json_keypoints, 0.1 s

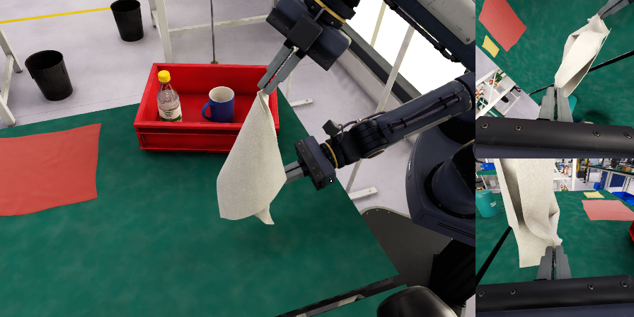R 469 431 169, 68 67 -29, 72 -70 6, 3. L 484 486 458, 41 40 -82, -91 9 -41, 2. Camera 323 910 791, 30 -60 -75, -89 -46 1
{"right": {"points": [387.8, 349.6, 203.2, 461.0, 438.7, 168.0, 477.7, 422.5, 169.3]}, "left": {"points": [435.1, 437.3, 556.7, 473.9, 486.5, 453.8, 494.2, 484.6, 463.0]}}

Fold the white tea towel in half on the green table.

{"right": {"points": [388.3, 349.4, 203.1, 456.2, 443.7, 167.5, 483.6, 417.0, 169.7]}, "left": {"points": [435.1, 437.3, 556.8, 473.4, 486.5, 453.6, 494.8, 484.5, 463.3]}}
